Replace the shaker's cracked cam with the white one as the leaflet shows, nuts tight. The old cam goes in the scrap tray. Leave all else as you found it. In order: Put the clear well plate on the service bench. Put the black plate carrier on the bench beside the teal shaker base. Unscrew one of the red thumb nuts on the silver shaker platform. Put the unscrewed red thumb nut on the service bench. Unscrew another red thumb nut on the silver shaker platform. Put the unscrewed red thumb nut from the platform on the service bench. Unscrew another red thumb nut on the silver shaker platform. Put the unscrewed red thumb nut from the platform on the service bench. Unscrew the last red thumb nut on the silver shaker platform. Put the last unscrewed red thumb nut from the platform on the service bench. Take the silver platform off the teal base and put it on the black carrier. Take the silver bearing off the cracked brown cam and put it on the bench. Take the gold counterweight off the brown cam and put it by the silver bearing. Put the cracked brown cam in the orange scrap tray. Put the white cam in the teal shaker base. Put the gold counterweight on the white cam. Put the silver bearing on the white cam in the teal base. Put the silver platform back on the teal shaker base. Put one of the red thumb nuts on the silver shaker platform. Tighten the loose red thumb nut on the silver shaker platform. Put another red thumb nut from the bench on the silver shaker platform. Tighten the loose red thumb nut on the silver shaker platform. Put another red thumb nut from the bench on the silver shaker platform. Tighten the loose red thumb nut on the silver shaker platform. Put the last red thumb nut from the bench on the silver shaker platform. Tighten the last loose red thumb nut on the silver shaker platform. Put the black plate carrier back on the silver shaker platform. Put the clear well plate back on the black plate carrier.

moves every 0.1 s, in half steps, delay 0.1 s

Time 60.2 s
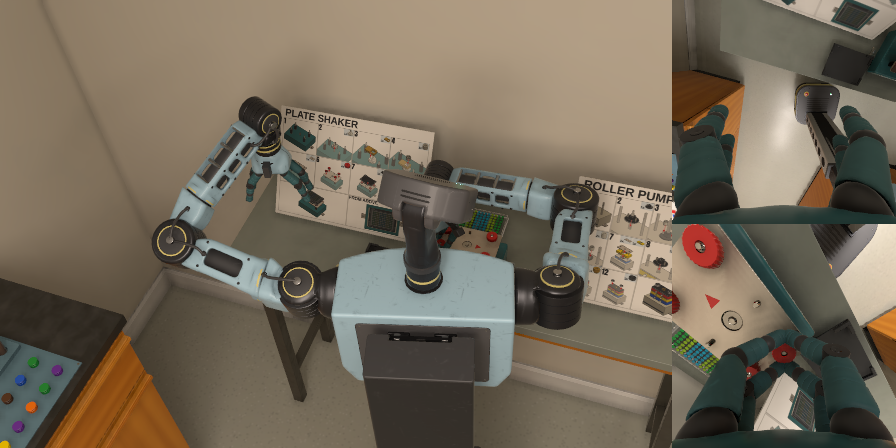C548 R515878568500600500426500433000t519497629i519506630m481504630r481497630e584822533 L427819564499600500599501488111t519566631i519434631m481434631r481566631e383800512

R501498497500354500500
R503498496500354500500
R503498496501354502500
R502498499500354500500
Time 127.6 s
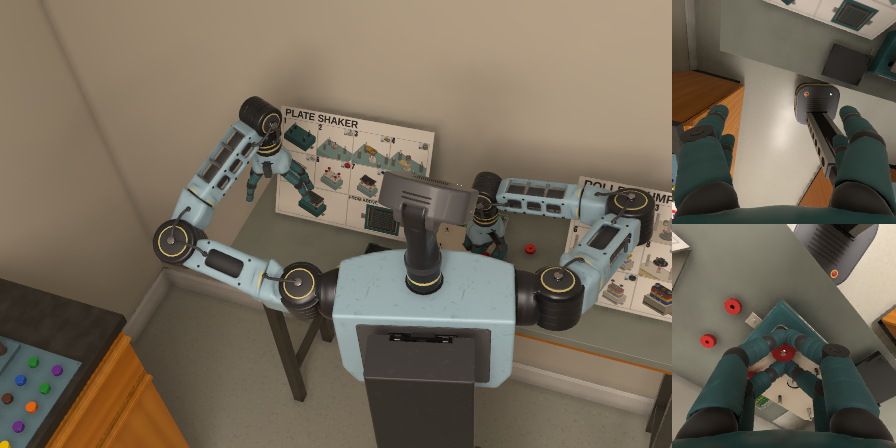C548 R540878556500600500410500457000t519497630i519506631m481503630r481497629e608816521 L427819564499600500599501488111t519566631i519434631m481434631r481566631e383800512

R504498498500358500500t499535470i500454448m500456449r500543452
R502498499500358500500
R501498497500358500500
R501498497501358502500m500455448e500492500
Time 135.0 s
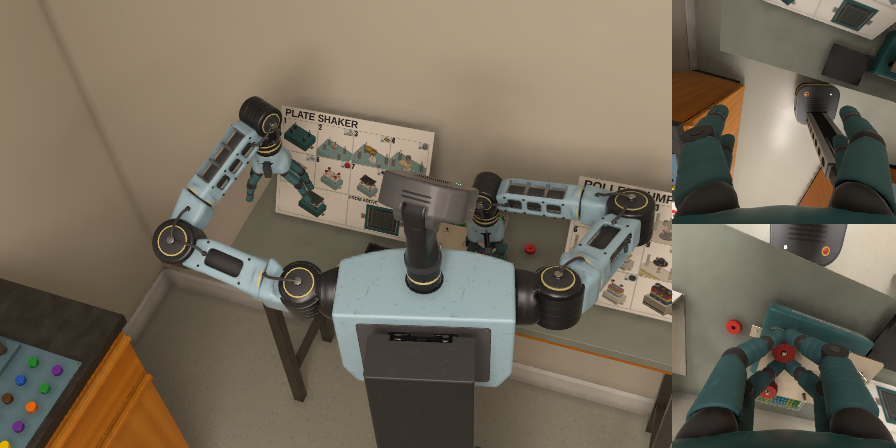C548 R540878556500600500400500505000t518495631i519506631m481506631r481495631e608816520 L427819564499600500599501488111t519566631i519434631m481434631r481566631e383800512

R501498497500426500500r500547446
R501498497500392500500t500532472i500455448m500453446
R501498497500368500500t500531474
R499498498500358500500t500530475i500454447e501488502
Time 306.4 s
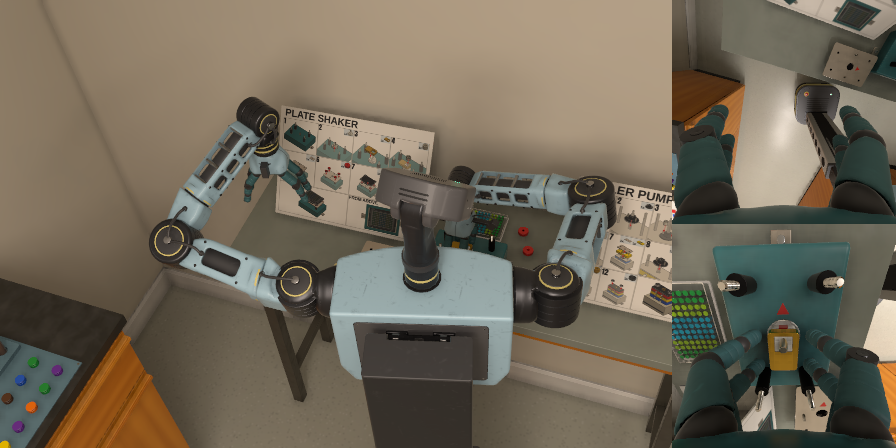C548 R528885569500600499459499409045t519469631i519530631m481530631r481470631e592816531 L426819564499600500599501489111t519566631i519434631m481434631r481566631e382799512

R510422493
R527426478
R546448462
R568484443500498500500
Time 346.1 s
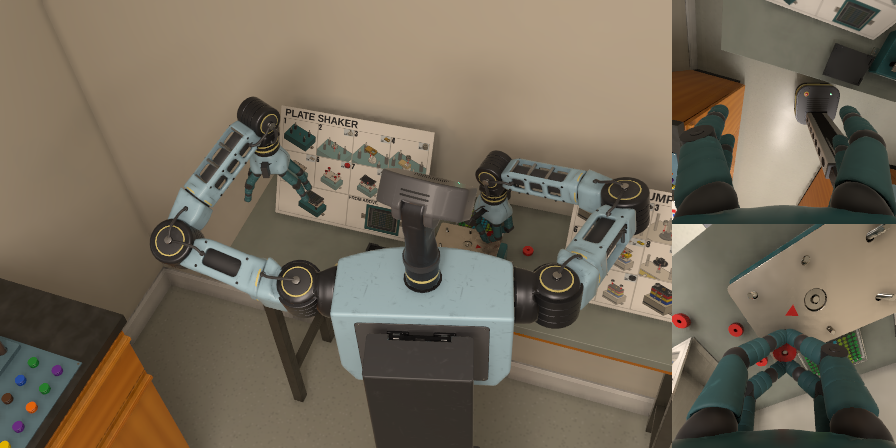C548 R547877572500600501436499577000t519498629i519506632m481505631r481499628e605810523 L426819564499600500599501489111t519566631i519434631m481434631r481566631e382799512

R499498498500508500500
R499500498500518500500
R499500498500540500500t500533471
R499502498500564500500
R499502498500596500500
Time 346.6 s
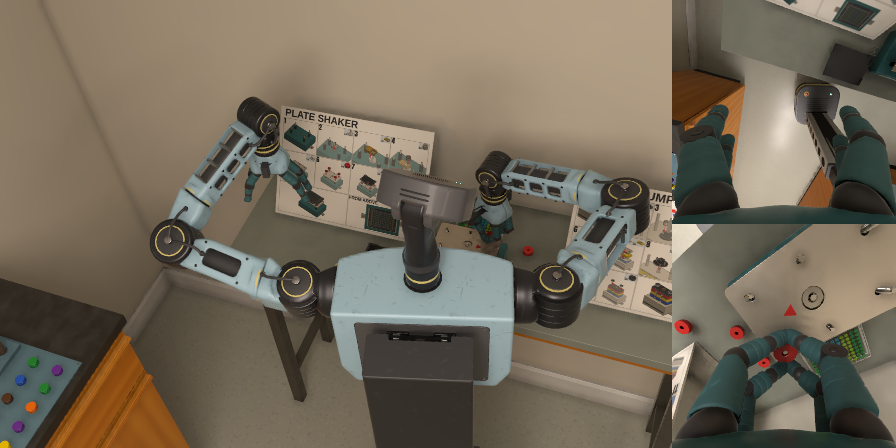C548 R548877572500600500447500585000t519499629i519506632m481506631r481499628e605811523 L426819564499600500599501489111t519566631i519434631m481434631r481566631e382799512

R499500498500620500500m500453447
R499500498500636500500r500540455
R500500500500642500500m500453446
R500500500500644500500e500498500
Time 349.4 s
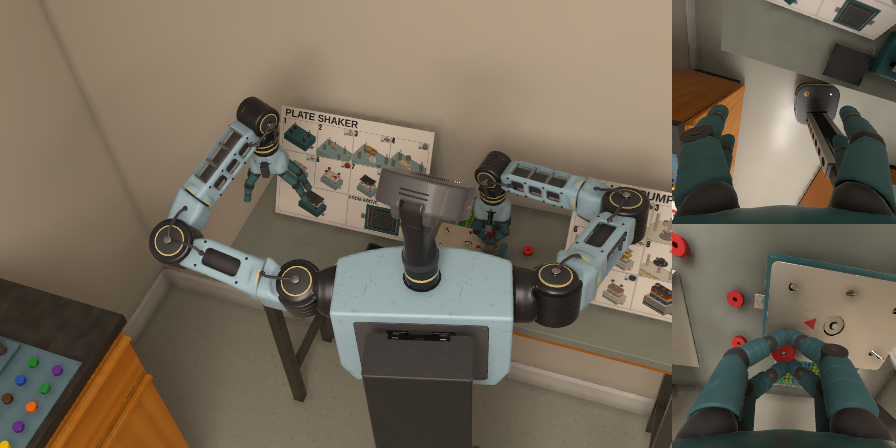C548 R547878572500600501405500531000t519499628i519507632m481507632r481500627e606817522 L426819564499600500599501489111t519566631i519434631m481434631r481566631e382799511

hold
hold
hold
R500498496500494500500t499530476i500453450m500455452r500537461
R501498497500488500500t499515489i500468475m500469476r500522483
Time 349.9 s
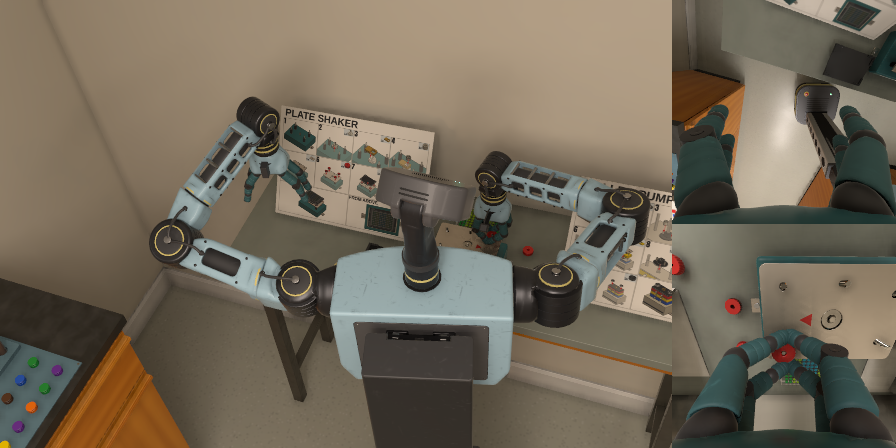C548 R547878572499600501408499539000t519499628i519507632m481507632r481500627e606817522 L426819564499600500599501489111t519566631i519434631m481434631r481566631e382799511

R501498497500472500500t499495500i500495494m500495495r500497500
R501498497500452500500t500487503i500506499m500506500r500487504e499490503
R503498496500418500500
R503498496500386500500r500490504
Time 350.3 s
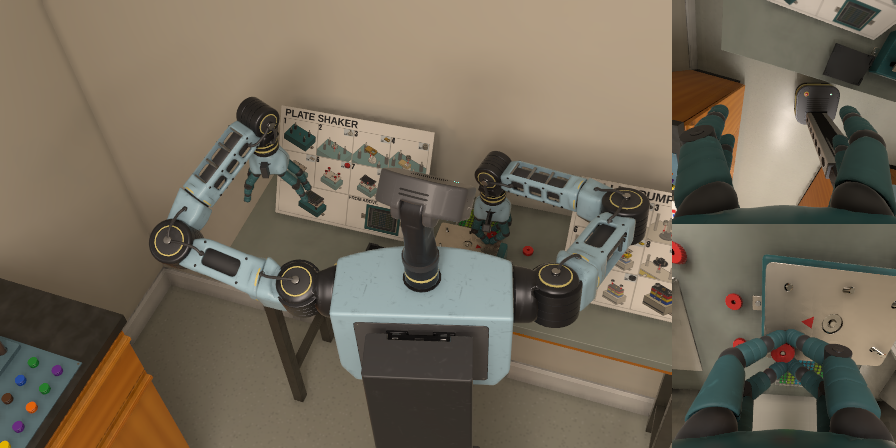C548 R546877572499600501402499521002t519492630i519509630m481510631r481494628e606816522 L426819564499600500599501489111t519566631i519434631m481434631r481566631e382799512

R503500496500364500500r500492502
R501498497500356500500m500501500r500497501
R501498497500354500500i500501500r500499500
R499498498500354500500
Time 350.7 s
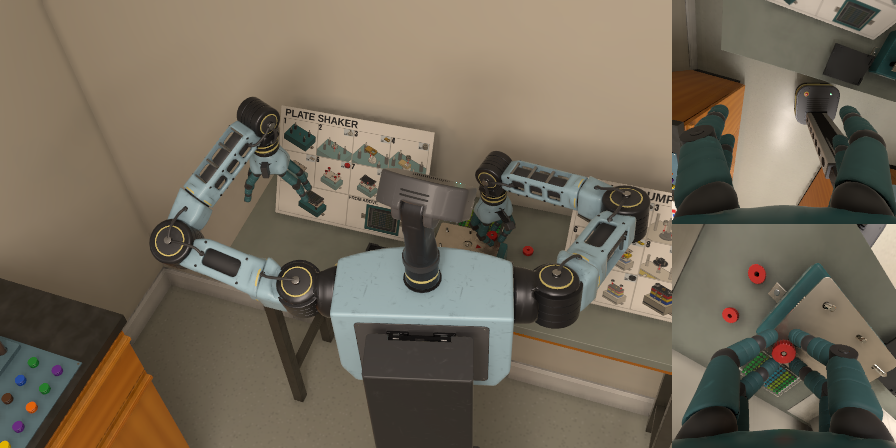C548 R546877571499600500410499456011t519486631i519513631m481513631r481486631e606815522 L426819564499600500599501489111t519566631i519434631m481434631r481566631e382799512

R501500497500354500500e497490504
R501500497500354500500
R501500497502354499500
R502498499503354501500
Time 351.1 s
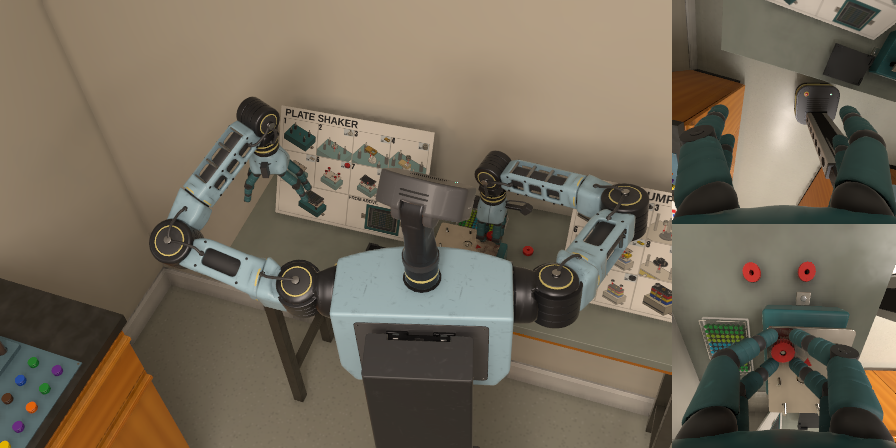C548 R546878570500600499475499403011t519486631i519513631m481513631r481486631e605814522 L426819564499600500599501489111t519566631i519434631m481434631r481566631e382799512

R501498497500354500500
R501498497500354500500
R501498497500354500500
R501498497501354502500
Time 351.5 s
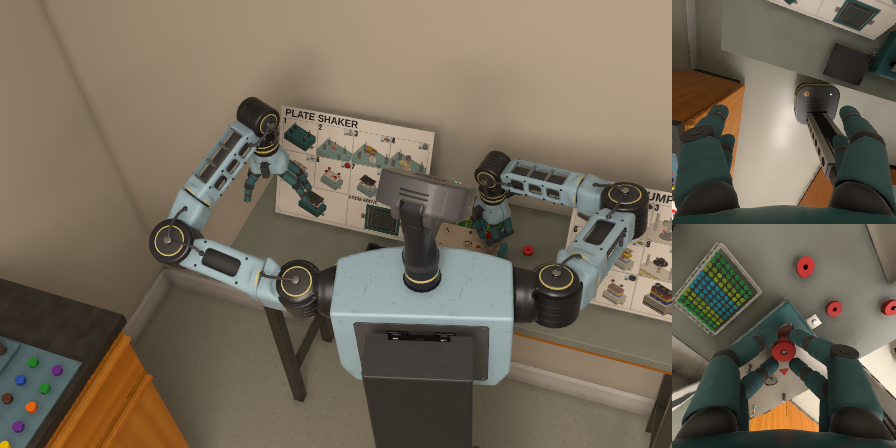C548 R547877570500600499557499418011t519486631i519513631m481513631r481486631e605813523 L426819564499600500599501489111t519566631i519434631m481434631r481566631e382799512

R504498498500354500500e497488504
R503500496500354500500
R502498499500354500500
R501498497500354500500
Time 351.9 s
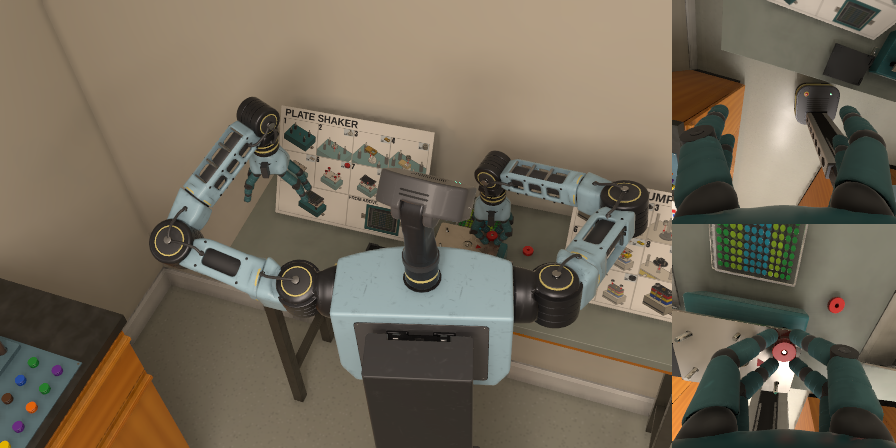C548 R548877570501600499599499489011t519486631i519513631m481513631r481486631e605812523 L426819564499600500599501489111t519566631i519434631m481434631r481566631e382799512

R501498497501354502500
R501500497501352502500
R501500497500354500500
R502500499500354500500
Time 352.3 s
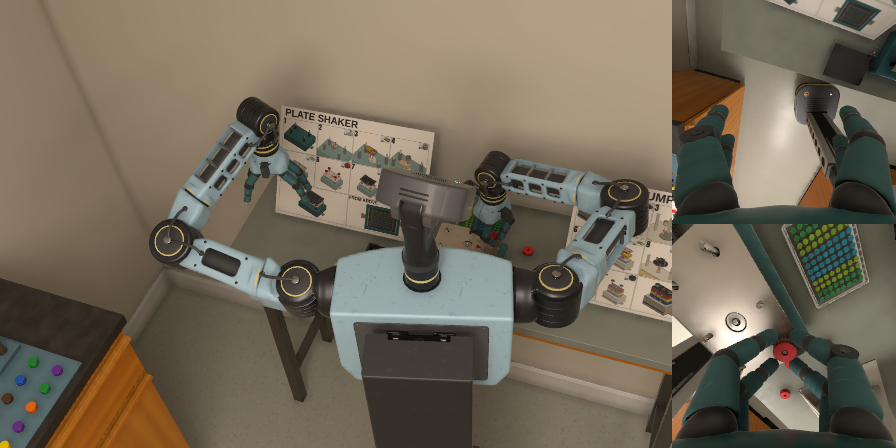C548 R548877571501600500573499568011t519486631i519513631m481513631r481486631e606812523 L426819564499600500599501489111t519566631i519434631m481434631r481566631e382799512

R502498499500354500500
R502498499500354500500e497490504
R501498497500354500500
R501500497500362500500
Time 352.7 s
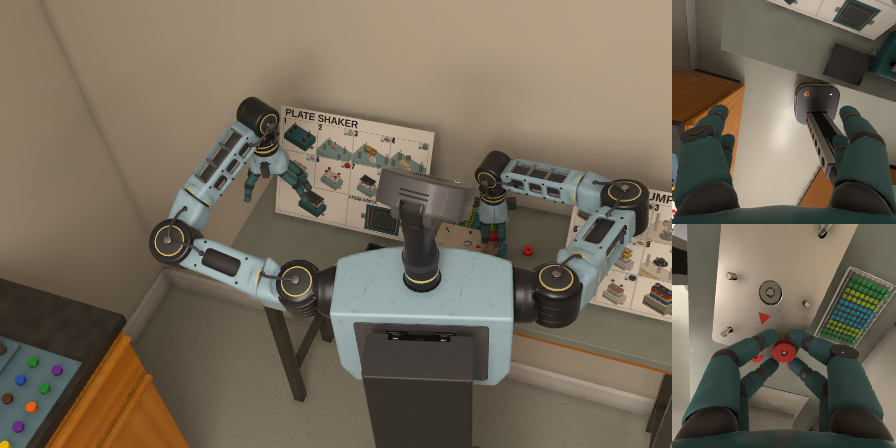C548 R548877572500600501496499600011t519486631i519513631m481513631r481486631e605811523 L426819564499600500599501489111t519566631i519434631m481434631r481566631e382799512

R501498497500402500500
R501498497500448500500
R501498497500482500500
hold
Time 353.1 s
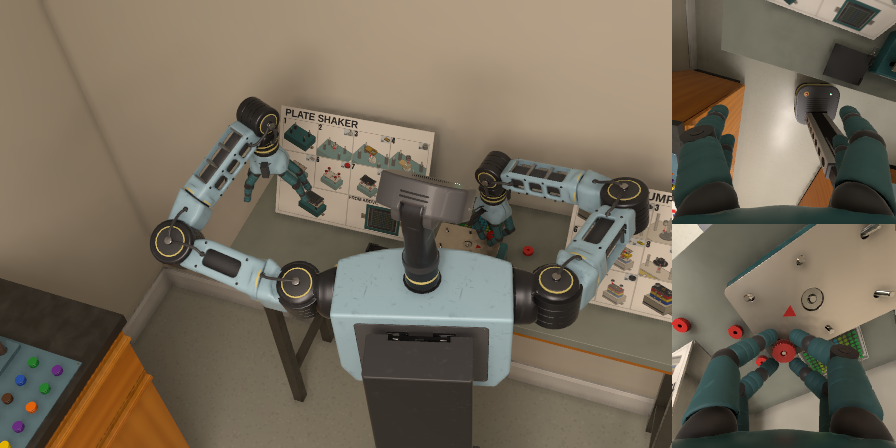C548 R547877572500600501438499578011t519486631i519513631m481513631r481486631e605810523 L426819564499600500599501489111t519566631i519434631m481434631r481566631e382800512

hold
hold
hold
R504500498
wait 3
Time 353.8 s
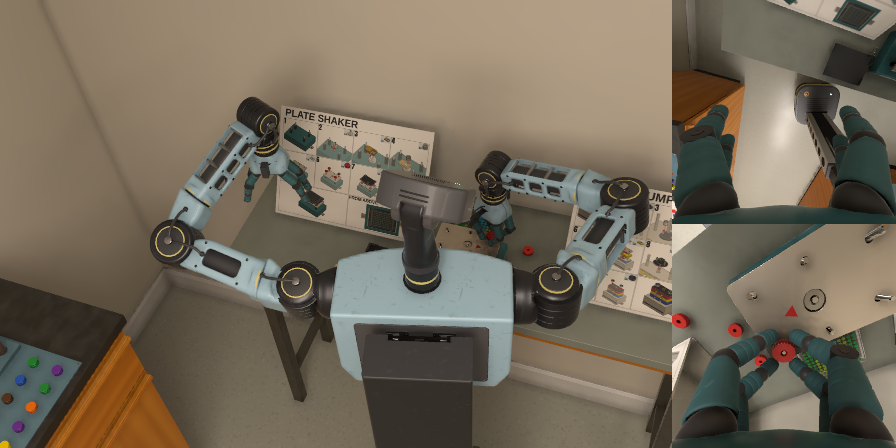C548 R547877572500600501436499577011t519486631i519513631m481513631r481486631e605810523 L426819564499600500599501489111t519566631i519434631m481434631r481566631e382800512

R501500497t500506500i500495500m500494500r500505500
hold
R501500497500502500500t500506500i500495500m500494500r500505500
Rt500506500i500495500m500494500r500506500
R502500499500504500500i500495500r500505500
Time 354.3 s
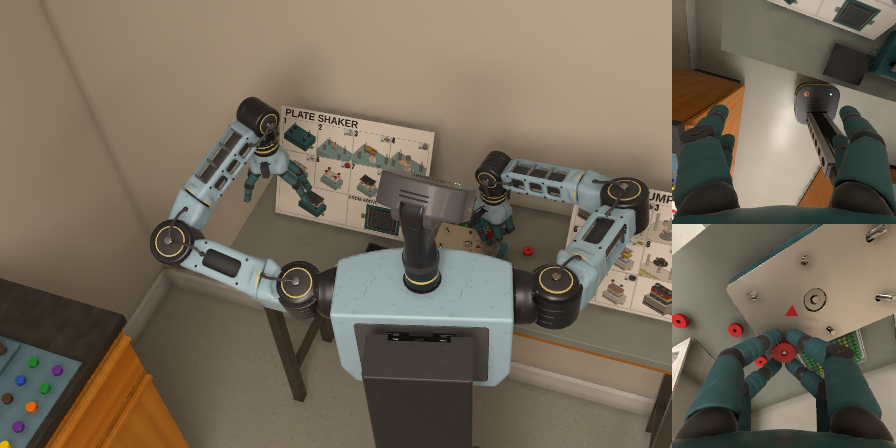C548 R547877572500600501436499577002t519492631i519509631m481508631r481490631e605810523 L426819564499600500599501489111t519566631i519434631m481434631r481566631e382800512

R502500499500506500500t500507496i500489495m500488494r500511495
R501500497500520500500t500517489i500474483m500473482r500526483
R501500497500538500500t499526481i500463469m500462468r500537469
R501498497500576500500t499528481i500460467m500460466r500539467
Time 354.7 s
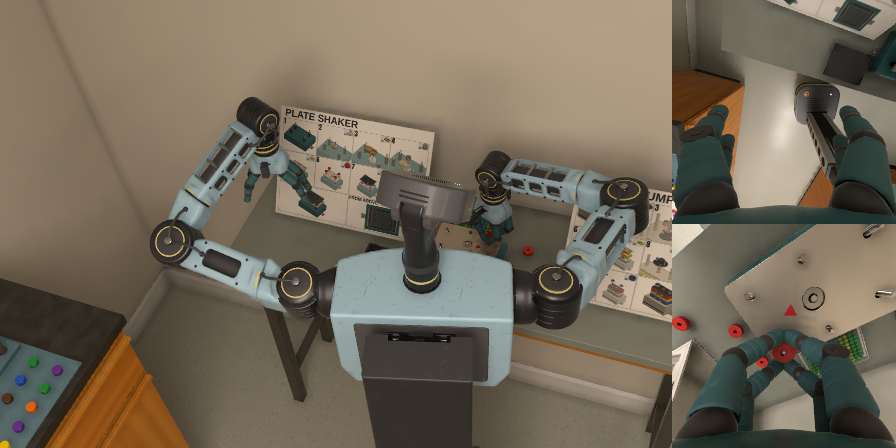C548 R547877572500600500440500580000t519495630i519506631m481505631r481494631e605811523 L426819564499600500599501489111t519566631i519434631m481434631r481566631e382800512

R501498497500610500500t499529479i500459464m500459463r500540464
R501498497500634500500t500530477i500458459m500456456r500543458
R501498497500644500500t500532473i500455452m500454450r500545452
R501498497500646500500t500532473i500454448m500455448r500545450e498500501
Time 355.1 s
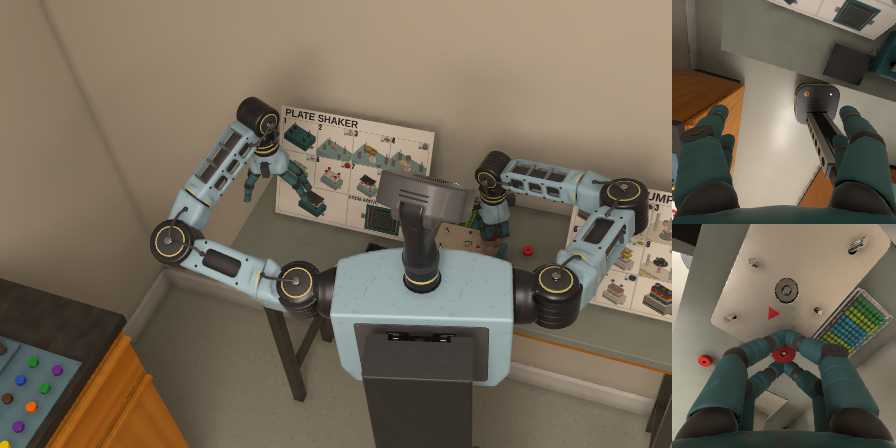C548 R548878572500600500490500600000t519499628i519504630m481503630r481496630e605811523 L426819564499600500599501489111t519566631i519434631m481434631r481566631e382800512

R501498497502648499500
R501498497502648499500i500454447
R501498497502648499500r500545449
R502498499500648500500i500453446m500454447
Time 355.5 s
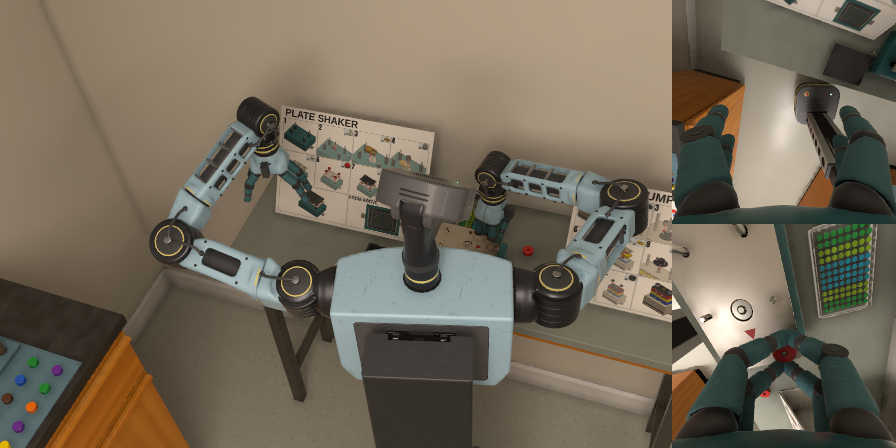C548 R548878571501600500577499564000t519500627i519506631m481503630r481496630e605812523 L426819564499600500599501489111t519566631i519434631m481434631r481566631e382799512

R502498499500648500500
R502498499500648500500e500500500
R501498497502648499500m500454446
R501498497502646499500
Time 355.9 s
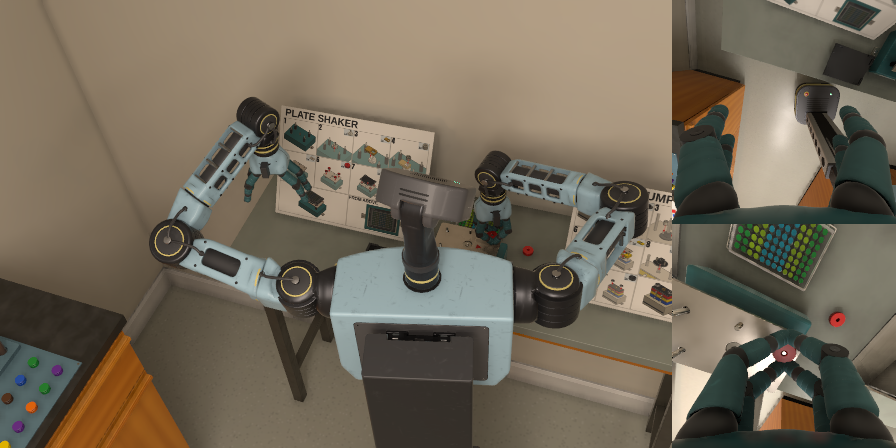C548 R548878570501600499600499494000t519500627i519506632m481504631r481496630e605813523 L426819564499600500599501489111t519566631i519434631m481434631r481566631e382799512

R504498498500646500500r500543450
R504500498500648500500
R503500496500648500500i500452444
R503500496500648500500
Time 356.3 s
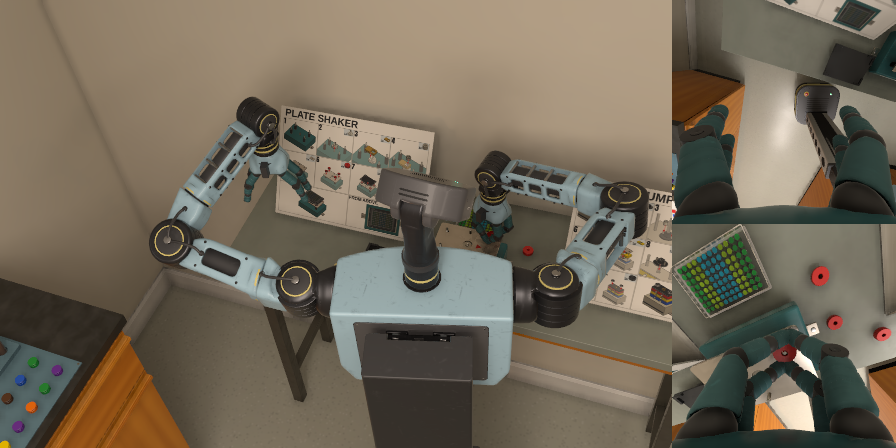C548 R547878570500600499551499414000t520500627i519507632m481503631r481497629e605814522 L426819564499600500599501489111t519566631i519434631m481434631r481566631e382799512

R503500496500648500500e500500500
R501498497500648500500
R501498497500648500500
R501500497500646500500
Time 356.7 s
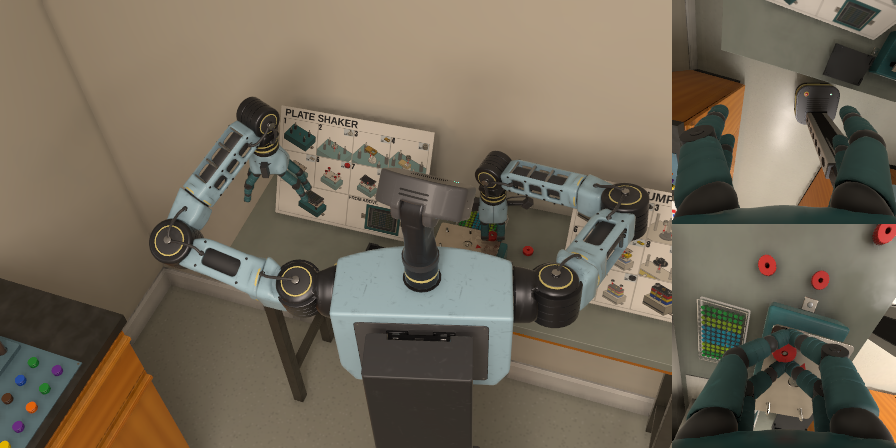C548 R546878571500600500478499403000t520500627i519507632m481504631r481497629e606814522 L426819564499600500599501489111t519566631i519434631m481434631r481566631e382799512

R501500497500646500500
R500500496500648500500
R500500496500648500500m500453444
R501498497500648500500e498504501
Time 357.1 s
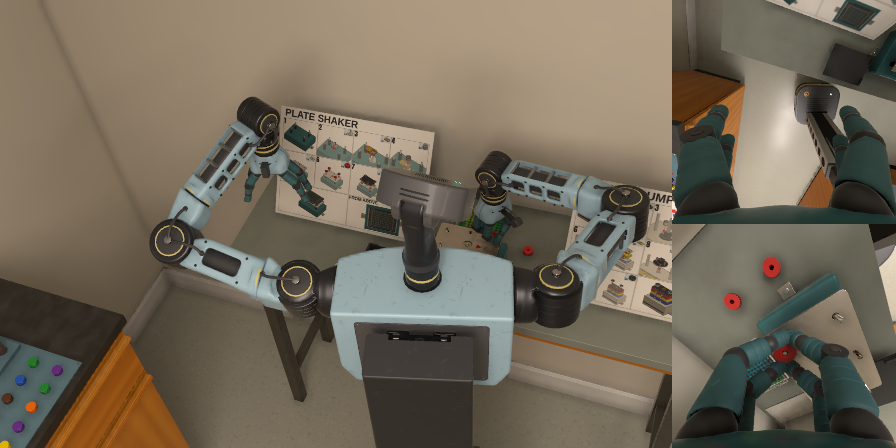C548 R547878571499600500411500453000t520500627i519507632m481505632r481497629e606815522 L426819564499600500599501489111t519566631i519434631m481434631r481566631e382799512

R501498497500640500500
R501498497500600500500
hold
hold
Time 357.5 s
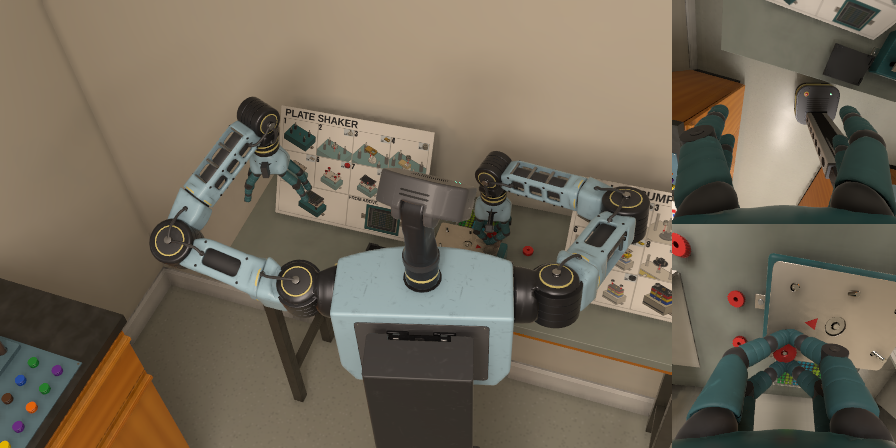C548 R547878572500600500405500531000t520500627i519507632m481505632r481497629e606816522 L426819564499600500599501489111t519566631i519434631m481434631r481566631e382799512

hold
Rt499527479i500454453m500455453r500541459
Rt499523484i500458462m500459462r500537467
Rt499520487i500461467m500461467r500534472
R501500497500494500500t499508495i500476483m500477483r500519487
R501500497500482500500t499493502i500497496m500499496r500498499
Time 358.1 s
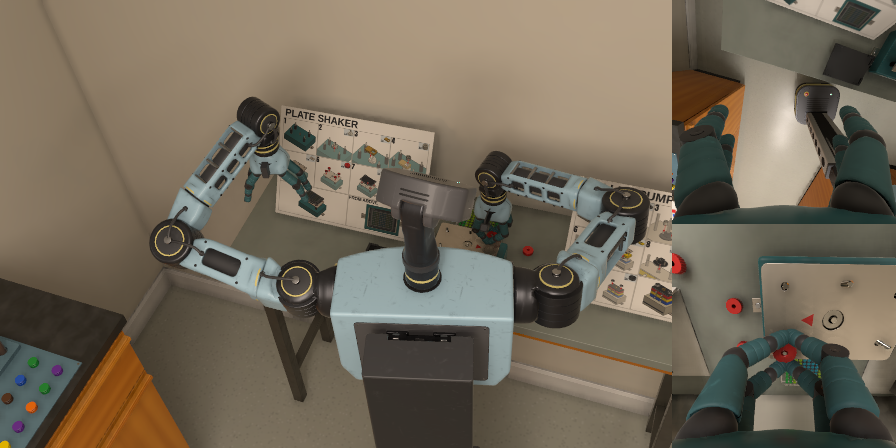C548 R547878572500600500407500538000t519500628i519508632m481506632r481497629e606816522 L426819564499600500599501489111t519566631i519434631m481434631r481566631e382799512

R501500497500466500500t499487503i500506499m500509500r500488502
R499498498500436500500
R501498497500402500500t500492502r500492502
R501498497500374500500
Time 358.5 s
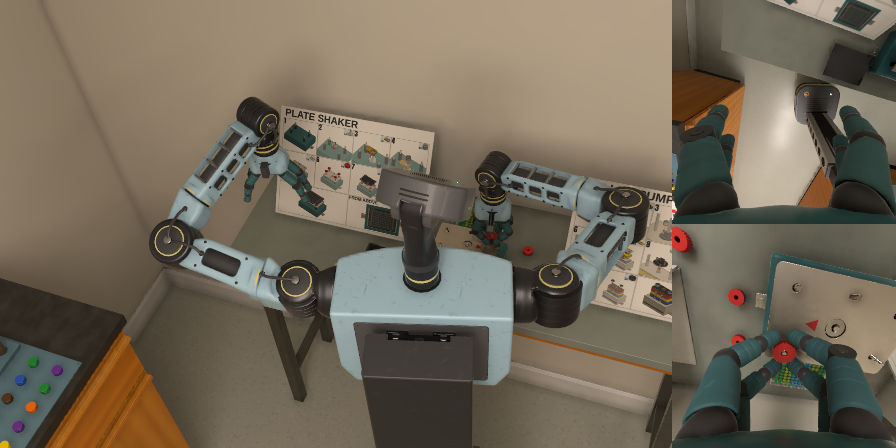C548 R547878572500600500401500514008t518488630i519512631m481512631r481489630e606816522 L426819564499600500599501489111t519566631i519434631m481434631r481566631e382799512

R501498497500360500500
R501498497500354500500e499488503
R501498497500354500500
R501498497500354500500
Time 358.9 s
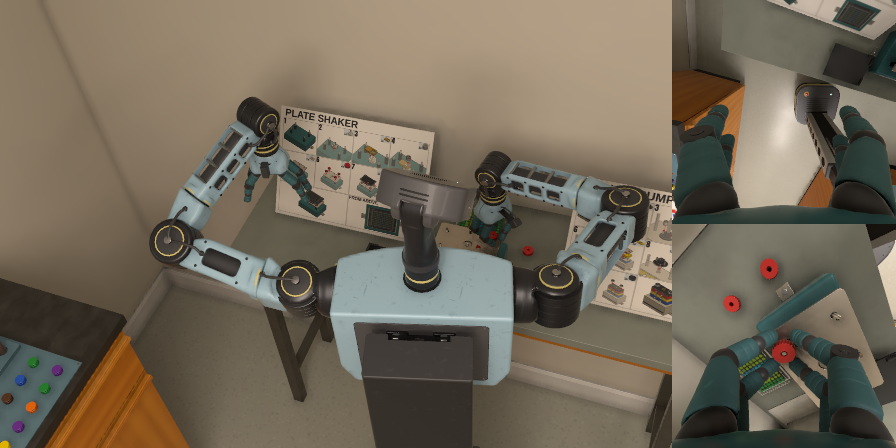C548 R546878571500600500429500430011t519486631i519514631m481513631r481487631e606815522 L426819564499600500599501489111t519566631i519434631m481434631r481566631e382799512

R501500497500354500500
R501500497500354500500
R502500499500354500500
R502498499500354500500
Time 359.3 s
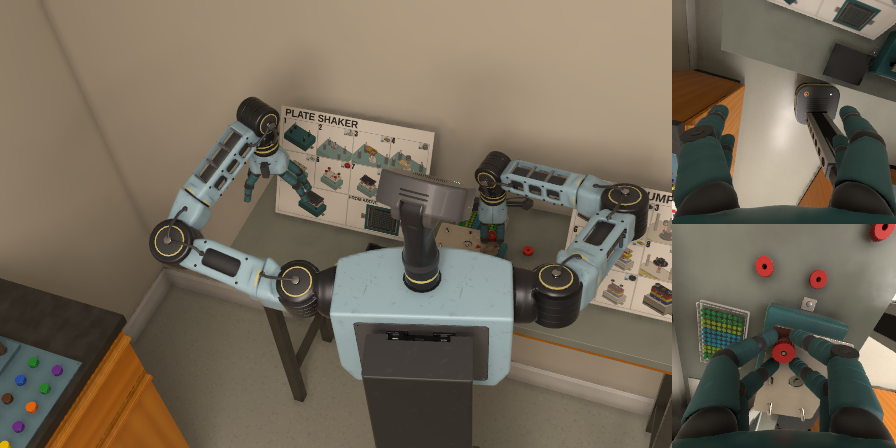C548 R547878570500600499496499400012t519486631i519514631m481513631r481487631e605814522 L426819564499600500599501489111t519566631i519434631m481434631r481566631e382799512

R502498499500354500500
R501498497501354502500e497490504
R501500497501354502500
R501500497500354500500
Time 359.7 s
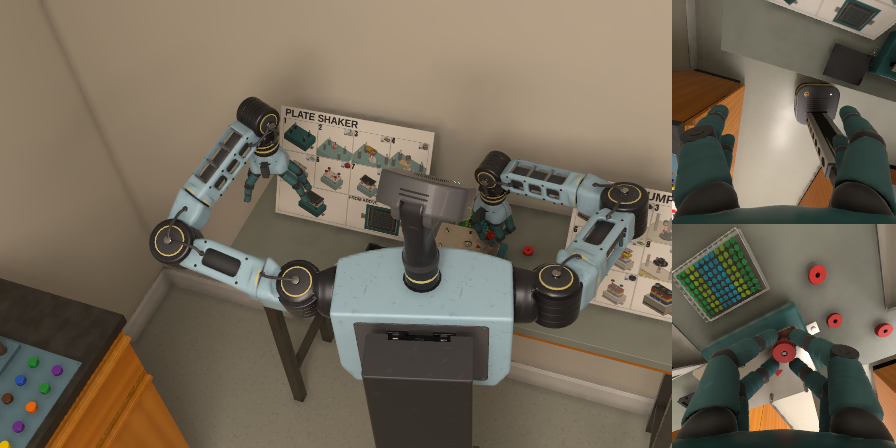C548 R547878570500600499573499432012t519486631i519514631m481513631r481487631e605814523 L426819564499600500599501489111t519566631i519434631m481434631r481566631e382799512

R501500497500354500500
R501500497500354500500
R501500497500354500500
R501498497500354500500
